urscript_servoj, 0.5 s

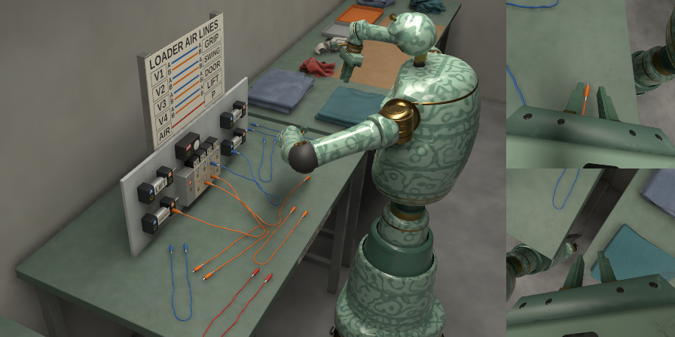R joints 66 77 -49 123 128 -112 35, 400 -336 225, 15 15 -98, 71 -71 0, 26. L joints 86 54 -107 115 118 -54 -41, 369 128 71, -14 -56 -82, -97 24 1, 26. Torso joints 358. Base. Camera -201 1751 1234, 36 -74 -57, -89 -45 1
servoj([1.1606, 1.3402, -0.8540, 2.1476, 2.2328, -1.9533, 0.6189]) # right
rq_move(196) # right
servoj([1.5018, 0.9363, -1.8595, 2.0092, 2.0616, -0.9404, -0.7148]) # left
rq_move(195) # left
set_torso([0.358])
set_base([0.000, 0.000, 0.0000])

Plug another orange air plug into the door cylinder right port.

servoj([1.1643, 1.3407, -0.8533, 2.1479, 2.2374, -1.9570, 0.6214]) # right
servoj([1.4701, 0.9189, -1.8902, 1.9751, 2.0275, -0.8843, -0.7512]) # left
set_torso([0.357])
set_base([0.000, 0.000, -0.0002])
